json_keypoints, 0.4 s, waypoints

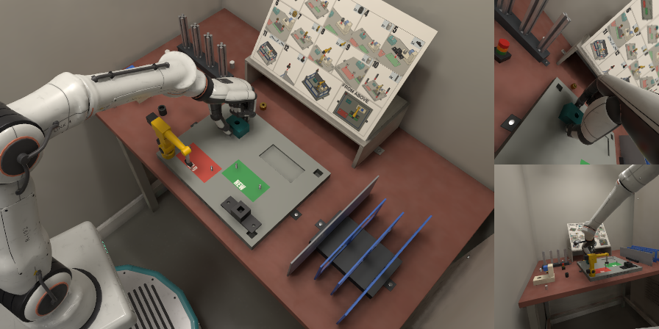R 653 200 49, 7 -26 -96, 98 19 2, 24, tips 21 35 177, 22 97 179, 9 64 89, -15 60 80, -31 59 72. Base. Camera 306 -415 956, 28 45 -85, 85 -52 0
{"arm": {"points": [644.6, 230.8, 165.2, 631.7, 195.9, 49.0, 674.6, 204.3, 49.9], "thumb": [21.0, 35.2, 176.6], "index": [22.5, 96.5, 178.6], "middle": [9.3, 63.8, 89.3], "ring": [-14.6, 60.3, 79.8], "little": [-31.2, 59.5, 72.2]}, "base": [0.0, 0.0, 0.000]}

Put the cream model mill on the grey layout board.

{"arm": {"points": [643.8, 232.5, 188.4, 628.4, 197.1, 72.2, 676.2, 206.6, 73.3], "thumb": [20.9, 31.3, 176.6], "index": [22.1, 101.8, 178.0], "middle": [8.8, 61.4, 103.3], "ring": [-14.4, 57.0, 92.1], "little": [-30.5, 56.7, 80.0]}, "base": [-0.2, 0.2, 0.000]}
